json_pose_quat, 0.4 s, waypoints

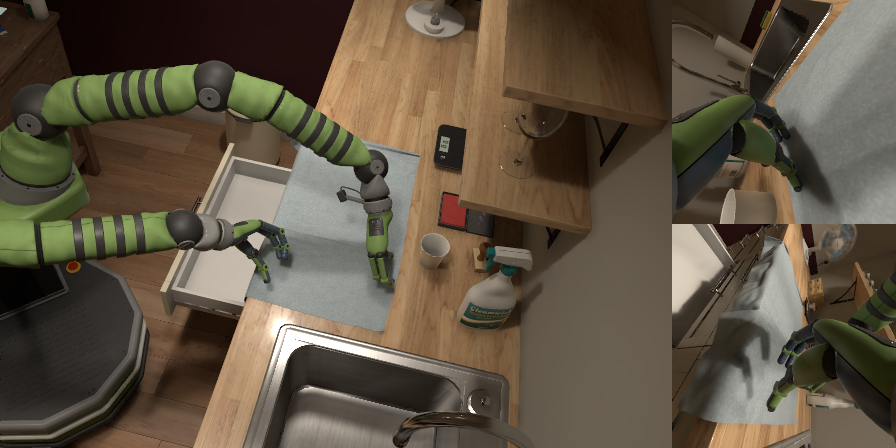R 545 543 965, 55 37 -75, -51 86 5, 53, tips 15 7 146, 23 75 144, 6 75 144. L 659 792 927, 30 31 -90, -76 65 -3, 60, tips 15 -2 145, 23 -76 143, 6 -79 144. Camera 1200 160 2098, -48 40 -79, 54 84 10
{"right": {"position": [0.545, 0.543, 0.965], "rotation": [0.332, -0.239, 0.905, 0.114], "gripper": 0.053, "thumb": [0.015, 0.007, 0.146], "index": [0.023, 0.075, 0.144], "middle": [0.006, 0.075, 0.144]}, "left": {"position": [0.659, 0.792, 0.927], "rotation": [0.205, -0.413, 0.884, 0.079], "gripper": 0.060, "thumb": [0.015, -0.002, 0.145], "index": [0.023, -0.076, 0.143], "middle": [0.006, -0.079, 0.144]}}

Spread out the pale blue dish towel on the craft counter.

{"right": {"rotation": [0.333, -0.238, 0.905, 0.114], "gripper": 0.052, "middle": [0.006, 0.074, 0.144]}, "left": {"position": [0.684, 0.794, 0.923], "rotation": [0.204, -0.413, 0.884, 0.081], "thumb": [0.015, -0.004, 0.145], "index": [0.024, -0.081, 0.144], "middle": [0.006, -0.078, 0.144]}}
